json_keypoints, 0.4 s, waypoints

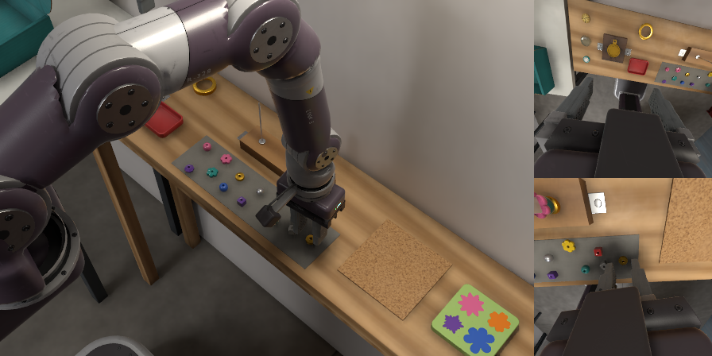R 445 -267 41, 0 0 -100, 13 -99 0, 28. L 490 187 258, 0 0 -100, 0 -100 0, 94. Base. Camera -2 -655 976, 41 44 -80, 69 -72 -5
{"right": {"points": [445.3, -267.6, 160.8, 442.2, -243.6, 40.9, 448.5, -291.0, 40.8]}, "left": {"points": [490.2, 187.2, 378.3, 490.0, 130.4, 258.2, 490.0, 244.4, 258.4]}, "base": [0.0, 0.0, 0.000]}

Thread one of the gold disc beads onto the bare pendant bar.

{"right": {"points": [446.5, -267.0, 138.5, 443.6, -243.0, 18.5, 449.9, -290.4, 18.4]}, "left": {"points": [490.7, 186.5, 378.1, 490.6, 129.6, 258.0, 490.6, 243.6, 258.1]}, "base": [0.8, 0.4, 0.000]}
